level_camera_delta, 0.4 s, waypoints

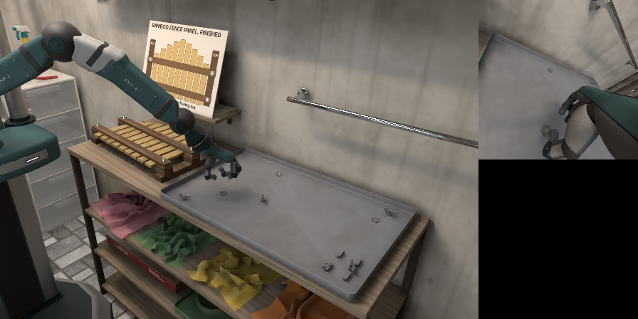R -51 601 1024, -1 100 0, 99 1 10, 21, tips 16 22 107, 17 72 108, 6 44 74. Base. Camera 650, 0 46 89, 100 0 0

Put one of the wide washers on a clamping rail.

R503550492500501498501t500500500i500500499m500500500 B500500500
